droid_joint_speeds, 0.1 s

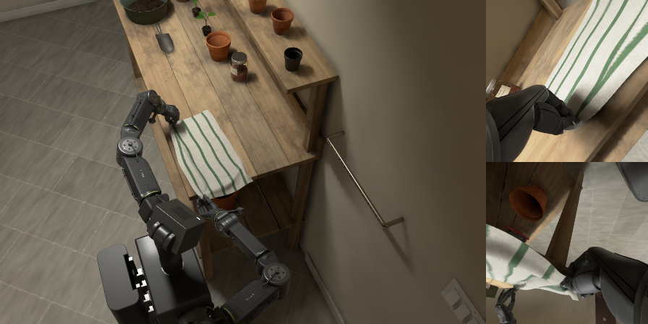R joints 77 -15 -103 89 -102 14 20, 260 370 14, -8 98 19, -34 15 -93, 0, tips 12 41 103, 19 42 106, 3 42 107, -10 38 102, -23 40 92. L joints 62 105 -76 47 132 -67 -76, 246 778 26, -7 16 -99, -98 15 10, 0, tips 10 -40 103, 18 -41 105, 2 -43 107, -10 -38 102, -23 -71 92. Torso joints 642. Camera 22 -661 1623, 22 56 -80, 93 -36 0

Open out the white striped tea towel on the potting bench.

[-0.30, 0.06, 0.22, 0.13, -0.90, 0.40, 0.36, 1.00, 0.000, 0.000, 0.000, 0.000, 0.000, 0.000, 0.000, 0.000, 0.000, 0.000, 0.000, 0.000, 0.000, 0.000, 0.000, 0.01, 0.05, 0.00, 0.12, -0.13, -0.12, -0.57, 1.00, 0.000, 0.000, 0.000, 0.000, 0.000, 0.000, 0.000, 0.000, 0.000, 0.000, 0.000, 0.000, 0.000, 0.000, 0.000, -0.002]
